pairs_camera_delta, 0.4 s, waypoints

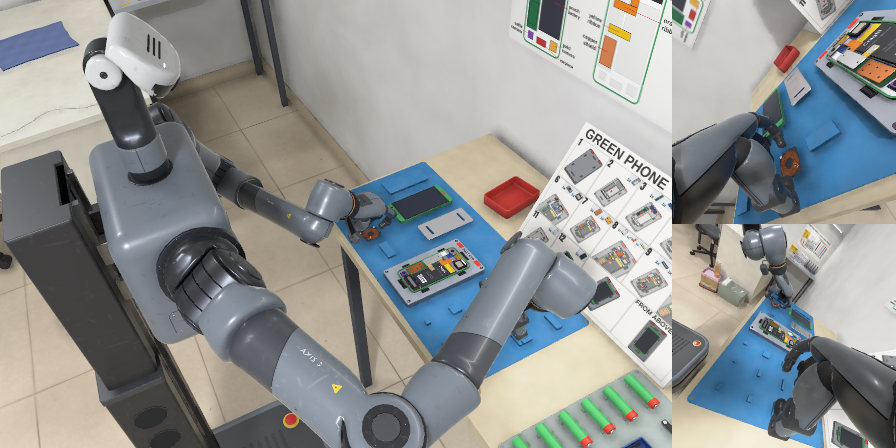R 297 165 1049, 10 72 69, -27 -65 71, 23, tips 17 19 108, 26 74 109, 6 44 75, -13 40 66. L 78 16 1379, 0 56 83, -79 51 -33, 24, tips 17 -18 108, 27 -75 110, 6 -44 75, -13 -40 67. Base. Camera 981, -11 -72 -69

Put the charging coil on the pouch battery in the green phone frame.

R: grip=+1 thumb thumb_x=+0 thumb_y=+0 thumb_z=+0 index index_x=+0 index_y=+0 index_z=+0 middle middle_x=+0 middle_y=+0 middle_z=-1 ring ring_x=+0 ring_y=+0 ring_z=+0 | L: position x=+1 y=+4 z=+4 rotation rx=+0.0 ry=+0.4 rz=+0.4 grip=-1 thumb thumb_x=+0 thumb_y=+0 thumb_z=+0 index index_x=+0 index_y=+0 index_z=+0 middle middle_x=+0 middle_y=+0 middle_z=+0 ring ring_x=+0 ring_y=+0 ring_z=+0 | base forward=+0 left=+0 turn_left=+0.0
